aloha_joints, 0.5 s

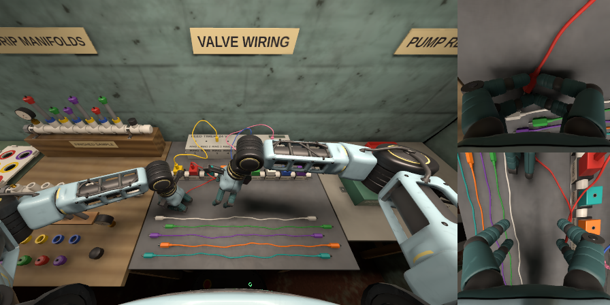R joints 76 30 -89 116 77 -71 90, 375 24 107, 3 33 -94, 100 -8 0, 72, tips 19 -44 131, 19 44 131, -19 47 130, -19 -44 131. L joints 54 57 -83 119 61 -80 139, 372 205 -5, 1 2 -100, -25 -97 -2, 7, tips 19 11 107, 19 -12 107, -19 -5 110, -19 5 110. Torso joints 692. Base. Head 0 49. Camera 128 2 590, 66 0 -75, 0 -100 0
[0.950, 1.002, -1.442, 2.077, 1.063, -1.403, 2.423, 0.06, 0.019, 0.011, 0.107, 0.019, -0.012, 0.107, -0.019, -0.005, 0.110, -0.019, 0.005, 0.110, 1.326, 0.531, -1.545, 2.017, 1.335, -1.234, 1.565, 0.64, 0.019, -0.044, 0.131, 0.019, 0.044, 0.131, -0.019, 0.047, 0.130, -0.019, -0.044, 0.131, 0.692, 0.000, 0.000, 0.000, -0.001, 0.850]

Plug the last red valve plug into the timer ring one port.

[0.974, 1.029, -1.471, 2.092, 1.065, -1.347, 2.443, 0.03, 0.019, 0.010, 0.107, 0.019, -0.009, 0.105, -0.019, 0.004, 0.104, -0.019, -0.004, 0.104, 1.363, 0.431, -1.559, 1.925, 1.382, -1.253, 1.531, 0.64, 0.019, -0.044, 0.132, 0.019, 0.044, 0.131, -0.019, 0.044, 0.131, -0.019, -0.044, 0.131, 0.691, 0.001, 0.000, -0.002, -0.002, 0.850]
